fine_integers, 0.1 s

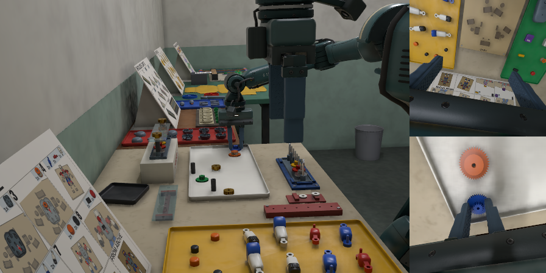R 441 -496 20, 0 0 -100, 100 3 0, 24. L 426 376 305, 0 0 -100, 0 100 0, 110. Base. Camera 514 903 429, 2 -97 -26, -100 -1 -4
44059,-49567,2017,-21925,-22481,-4,2393,42567,37556,30519,-13,31410,6,11000,0,0,0

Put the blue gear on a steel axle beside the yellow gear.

44103,-49548,2020,-21925,-22478,-3,164,42562,37556,30519,-14,31411,5,11000,-26,0,0
